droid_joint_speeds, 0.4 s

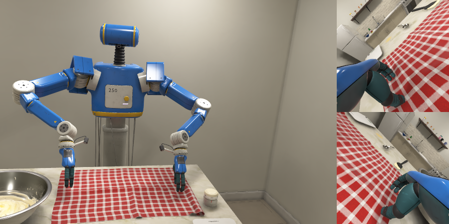R joints 54 65 -77 105 36 -49 70, 589 -228 61, 0 0 -100, 100 7 0, 54, tips 15 12 124, 22 81 126, 4 82 125. L joints 41 58 -59 95 37 -49 55, 614 253 31, 0 0 -100, -100 4 0, 55, tips 15 -12 124, 21 -82 125, 3 -82 126. Torso joints 763. Base. Camera 1777 -113 672, -94 24 -23, 22 97 8

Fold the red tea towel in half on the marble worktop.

[0.19, -0.20, -0.05, 0.13, 0.15, 0.00, -0.31, 0.43, 0.000, 0.000, 0.000, 0.000, 0.000, 0.000, 0.000, -0.003, 0.000, 0.17, 0.10, -0.10, -0.09, 0.49, 0.28, -0.70, 0.44, 0.000, -0.003, 0.000, 0.000, 0.003, 0.000, 0.001, 0.004, -0.001, 0.002, 0.000, 0.000, 0.000]
